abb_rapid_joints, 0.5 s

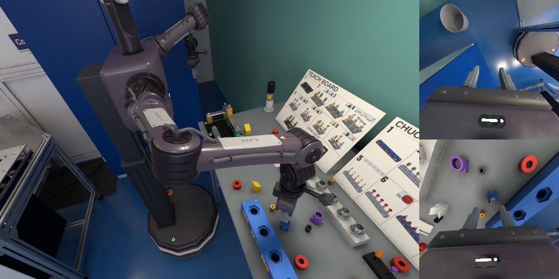R joints 120 78 -134 87 -75 7 -38, 426 -516 84, 0 1 -100, -70 -71 0, 46. L joints 115 3 106 108 65 18 -48, 322 532 143, -1 0 -100, -43 -90 0, 46. Torso joints 791. Base. Camera 180 -795 707, 10 74 -66, 97 -22 -11
T_ROB_R: MoveAbsJ [119.7,77.8,-134.2,86.8,-75.2,7.2,-38.0], vmax, fine, tool0;
T_ROB_R: g_MoveTo 46.5;
T_ROB_L: MoveAbsJ [114.6,3.4,106.4,108.0,65.2,18.3,-47.6], vmax, fine, tool0;
T_ROB_L: g_MoveTo 45.6;
Set_torso [791.0];
Set_base [0.0,0.0,0.0];

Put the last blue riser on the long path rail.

T_ROB_R: MoveAbsJ [105.4,76.4,-127.5,80.3,-68.1,7.5,-42.8], vmax, fine, tool0;
T_ROB_L: MoveAbsJ [114.5,3.5,106.5,108.0,65.1,18.2,-47.6], vmax, fine, tool0;
Set_torso [791.8];
Set_base [0.0,-0.1,0.0];
